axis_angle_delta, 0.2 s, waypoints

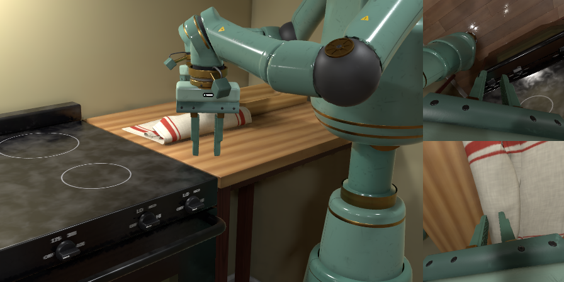R 385 -326 70, -9 11 -99, 64 -76 -14, 21. L 387 209 136, 0 0 -100, 100 0 0, 28. Base. Camera 422 1180 472, -4 -95 -31, -100 4 2

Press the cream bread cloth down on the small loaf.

right position: 0.2 -0.2 -0.1; gripper: 2.2
left position: 0.0 0.0 0.0
base: 0.0 0.0 0.0
